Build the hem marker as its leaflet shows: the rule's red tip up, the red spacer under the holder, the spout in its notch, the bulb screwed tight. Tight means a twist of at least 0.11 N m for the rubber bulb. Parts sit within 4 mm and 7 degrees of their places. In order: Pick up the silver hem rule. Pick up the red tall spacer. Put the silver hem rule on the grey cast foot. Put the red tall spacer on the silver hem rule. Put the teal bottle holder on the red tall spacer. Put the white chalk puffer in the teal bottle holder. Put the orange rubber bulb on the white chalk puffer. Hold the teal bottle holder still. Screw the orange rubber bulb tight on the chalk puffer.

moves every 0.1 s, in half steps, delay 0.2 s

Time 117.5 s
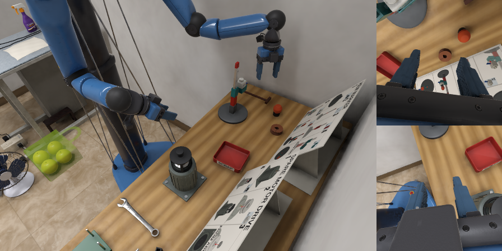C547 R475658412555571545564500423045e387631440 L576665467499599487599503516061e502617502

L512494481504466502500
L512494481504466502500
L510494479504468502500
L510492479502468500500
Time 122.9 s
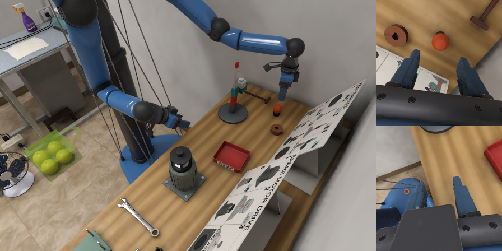C547 R485688429555571545564500423045e397660457 L596690464500600499535501594061e526626503

R498538500e500540500 L500538500e500540500
R498534500e500540500 L498534500e500542500
R500524500e502538498 L498524500e498540500
R500512500e502522498 L500512500e500522500
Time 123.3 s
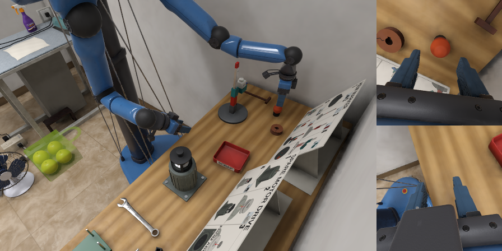C547 R485697429554571545564500423045e397669457 L596699464500600499535501594061e526635503

hold
hold
hold
hold
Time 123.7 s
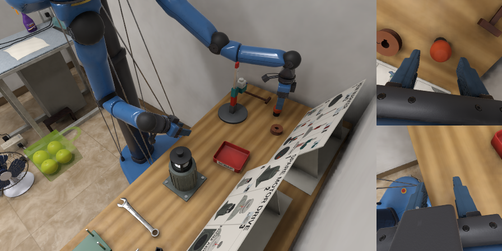C547 R485700429555571545564500423045e397674457 L596702464500600499535501594061e526640503

L500502500
L498512502
L498522502500500500495
L498528502
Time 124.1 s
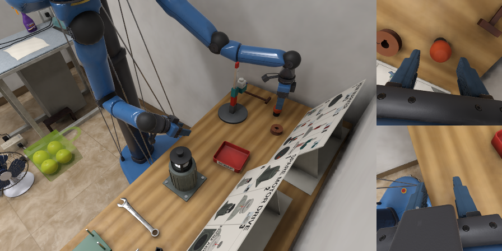C547 R485701429554571545564500423045e397674457 L596702464500600499535501594061e526640503

L500526502500500500494
L500524502
L500520502
L498514502
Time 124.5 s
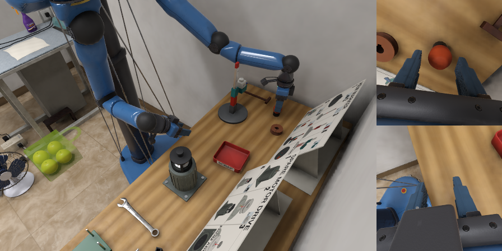C547 R485701429554571545564500423045e397674457 L595708465500600499535501594055e526639503

L498508502
hold
L500500500
hold
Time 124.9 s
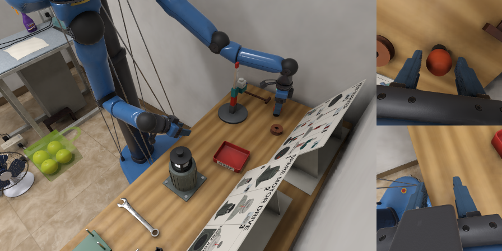C547 R485701429554571545564500423045e397674457 L595711465500600499535501594055e526639503

L500500500
L500500500500500500460
L500500500500500500460
L500500500500500500460
hold
L500498500500500500460
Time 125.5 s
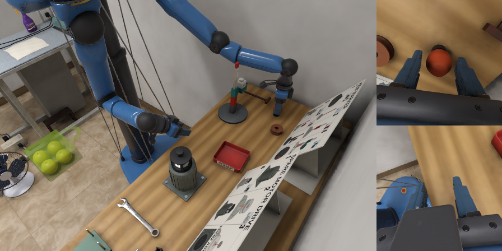C547 R485701429554571545564500423045e397674457 L595711465500600499535501594049e526639503

hold
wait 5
R500496500 L498498500
R500488500e500490500 L498488500e498492502
R500476500e500476500 L500476500e500476500
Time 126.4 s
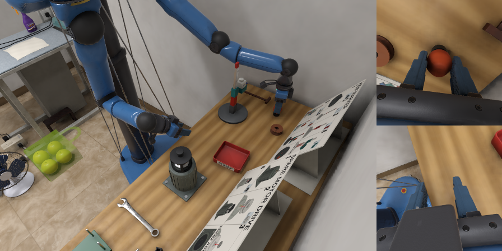C547 R485701429554571545564500423045e397674457 L595711465500600499535501594039e526639503

R500466500e500464500 L500464500e500464500
R500456500e500460500 L500456502e498462502
R500450502e500460498 L500450502e498464502
R498456502e500462500 L500454500e498464502
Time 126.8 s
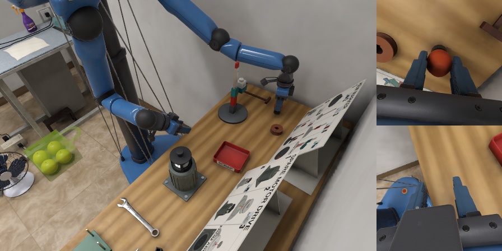C547 R485696429555571545564500423045e397669457 L595706465500600499535501594039e526635503

R500460500e500462500 L500460500e498464500
R500464500e500462500 L498464500e500462500
R500462500e500460500 L500462500e500462500
R500460500e500460500 L500460500e500462500
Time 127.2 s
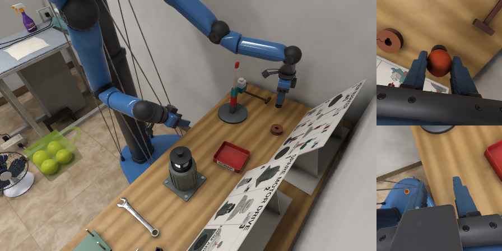C547 R485686429554571545564500423045e397661457 L595696465500600499535501594039e526626503

R500462500e500460500 L500462500e500462500
R500462500e500460500 L498462500e500462500
R498460500e500460500 L500460500e500462500
R500460500e500462500 L500460500e500462500
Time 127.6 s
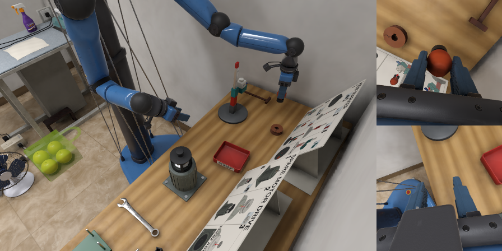C547 R485676429554571545564500423045e397650457 L595686465500600499535501594039e526616503

R500462500e500462500 L500462500e500462500
R500462500e500462500 L500462500e500462500
R500464500e500462500 L500462500e500462500
R500464500e500462500 L500462500e500462500
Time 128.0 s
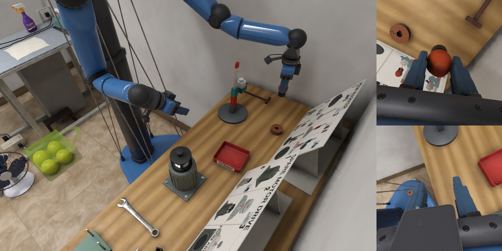C547 R485668429554571545564500423045e397643457 L595679465500600499535501594039e526609503

R498466500e500460502 L500466500e500462500
R498472500e498460502 L500474500e500460500
R500484500e498472502 L500484500e500472500
hold
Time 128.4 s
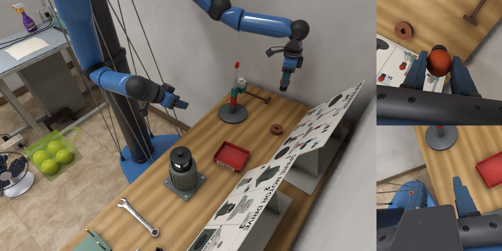C547 R485659429555571545564500423045e397633457 L595670465500600499535501594039e526598503

hold
L500498500
hold
hold
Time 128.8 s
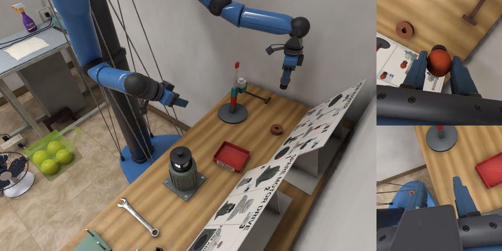C547 R485658429554571545564500423045e397631457 L595669465500600499535501594039e526597503

R505502507 L494496503500492500500
R513504511500498500500 L489496507500484500500
R522506516500496500500 L487496511500476500500
R530506521500496498500 L485496512500470500500
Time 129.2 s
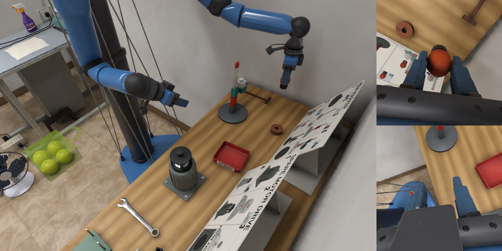C547 R486659429554571545564500423045e397631457 L595669465500600499533501595039e525598503

R534508522502496498500 L485496512500468500500
R532510520 L485494512500468500500
R530510519500496500500 L483494512500466500500
R530508519500496498500 L480496514500466500500
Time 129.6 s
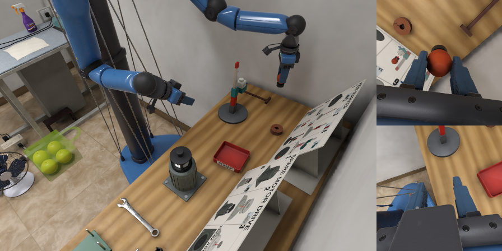C547 R492660434553570547566500425045e397632453 L591668468500600499512501599039e521604506

R530508519500496498500 L480496514500468500500
R532508520500496498500 L480496514500468500500
R532508520502496498500 L480496514500468500500
R534510522502496500500 L481496512500466502500
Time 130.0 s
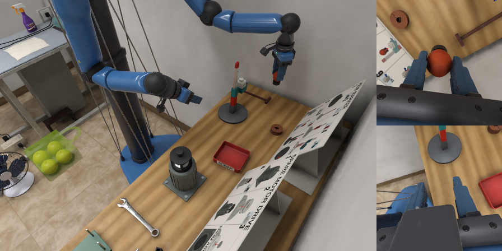C547 R499663438552570549568500427045e400633449 L588667471501600499486501599039e517609508

R534510522500496500500 L481496512500466502500
R530510521500496498500 L481496512500468500500
R530510521 L481498512500468500500
R528510519502496498500 L480496514500468500500
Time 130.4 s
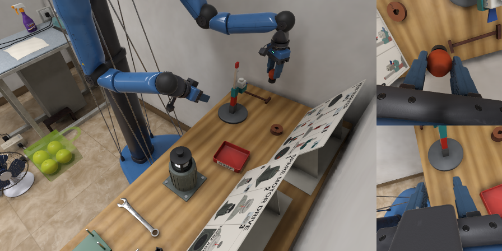C547 R507665443551569551571500429045e405634445 L583666473500600499461501592039e513613511

R530510517 L480494514500466500500
R534512520500496500500 L482496514500466500500
R536512520500496500500 L480496514500468500500
R534510520500496500500 L480496514500468500500
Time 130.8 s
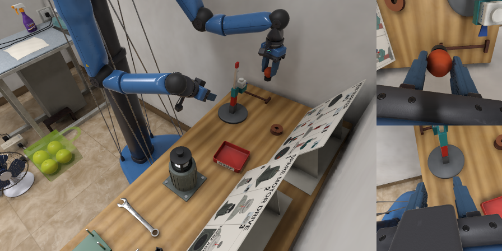C547 R515668447550568554573500431045e411634442 L579665477501600499436501577039e508618514

R532506520500496498500 L478496514502468502500
R530506519502496498500 L479496512502468502500
R528510521 L477496510500466500500
R528510521500498498500 L473496509500466500500
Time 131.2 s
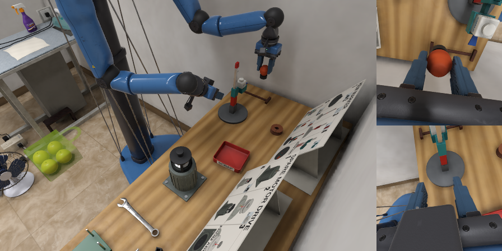C547 R523670452549568555575500434045e418634440 L574664480501600500419500559039e504621516

R526512523 L471496509500468500500
R526512523500498500500 L471498507500468500500
R523514525 L473500507500468500500
R523514525 L473498509500468500500
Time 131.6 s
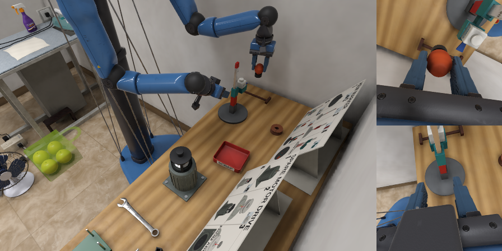C547 R528673456548567557576500435045e422634440 L569664482501600500408501539039e500623518

R523514527 L471498509500466500500
R521512526 L469500509500468500500
R518510522 L475498505500474500500
R514508518 L483500504500482502500
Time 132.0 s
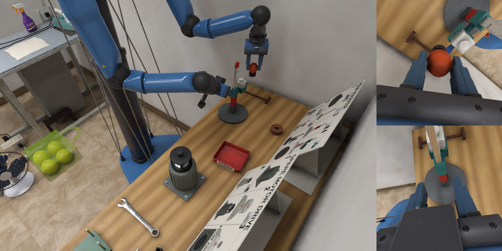C547 R534676462547567557577500436045e427633440 L563664483501600500401501514039e495626520

L492500501500492502500
R502500502 L498500500500498500500
hold
hold
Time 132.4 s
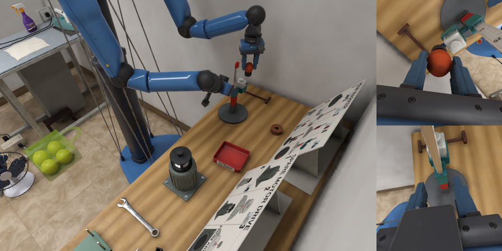C547 R537678466548567557577500436045e430632440 L559664485501600500400501499039e492627521

R504506504 L494500499
R511512509 L488502497
R514516516 L485504494498500502500
R516518518 L483506492
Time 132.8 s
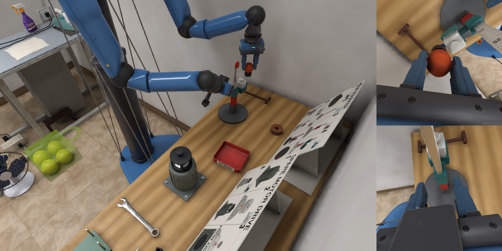C547 R538679466548567557577500436045e430632440 L559664484501600500400501499039e491627521

R518518518 L481504492
R516518518 L481504492498500502500
R512514515 L483504492
R511510511 L487502495
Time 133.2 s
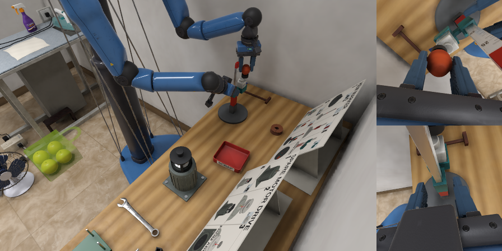C547 R542683470548567557577500436045e434631440 L555665483500600499400500499039e489628522

R507506507 L492500497
R504502502 L496500498
R502500500
hold
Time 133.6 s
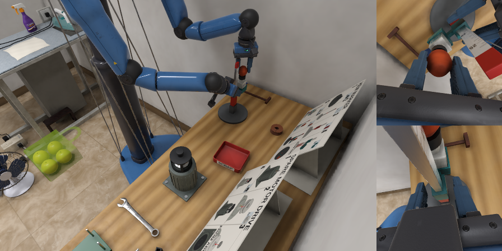C547 R544685472548567557577500436045e437631441 L552666482499600498400499499039e487629522

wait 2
L498500500
L498502500
L498506500
L498506500
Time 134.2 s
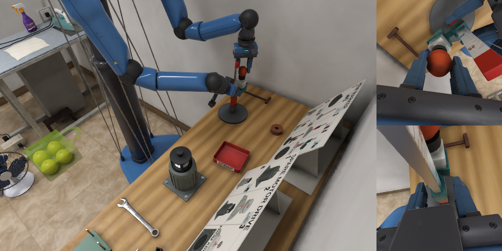C547 R544685472548567557577500436045e438631441 L552666481499600498400499499039e487629522

L498506500
L500504500
hold
hold
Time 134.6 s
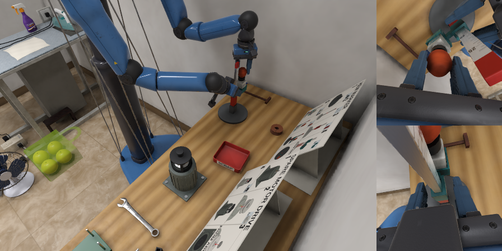C547 R544685472548567557577500436045e438631441 L552667481499600498400499499039e486629523

L500502500
L500506500
hold
hold
hold
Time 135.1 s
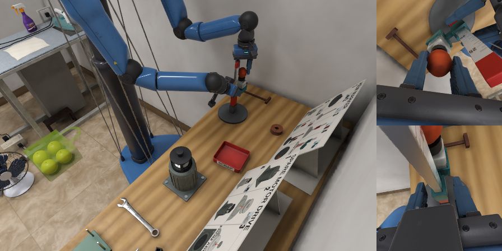C547 R544685472548567557577500436045e438631441 L552667481499600498400499499039e487629523

L500506500500540500500
L498506498498580498500
L498506500498594498500
R500500500 L498504500498596498500
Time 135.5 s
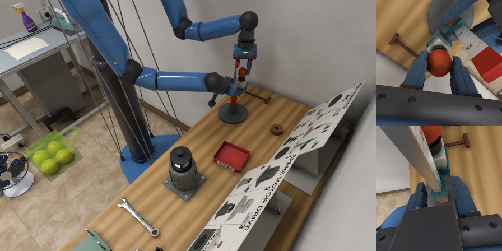C547 R544685472548567557577500436045e438631441 L552667481499600498402499520039e487629523

L498504500498596498500
L498504502500596498500
L500504502500596498500
L500506502498590498500
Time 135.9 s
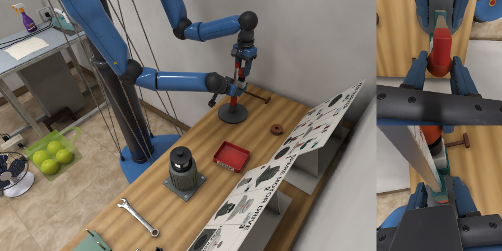C547 R544685472548567557577500436045e438631441 L551668481499600497448502585039e486629523

L498506500500556500500
L498504500
L498504500500504500500
hold
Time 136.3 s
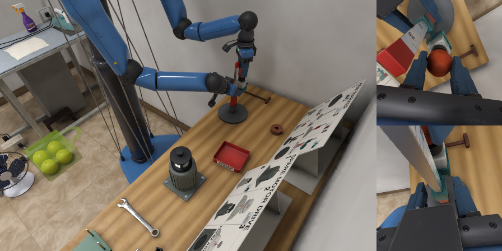C547 R544685472548567557577500436045e438631441 L551668481499600497488503599039e486629523

L498506500500500502514
L498506500500500502510
hold
hold
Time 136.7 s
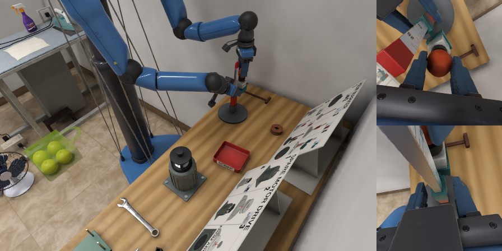C547 R544685472548567557577500436045e438631441 L551668482499600497488503599039e486629523

hold
L500498500
L500498500500494500500
L500498500502460500500
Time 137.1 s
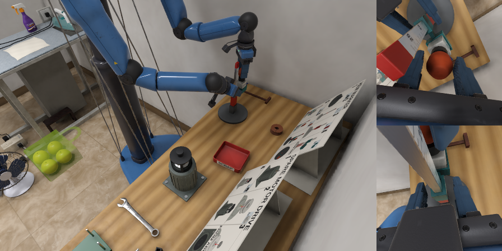C547 R544686472548567557577500436045e438631441 L551669481498600497488503599049e486630523

L500498500502422500500
L500498500502406502500
L500498500502404502500
L500500500502402502500
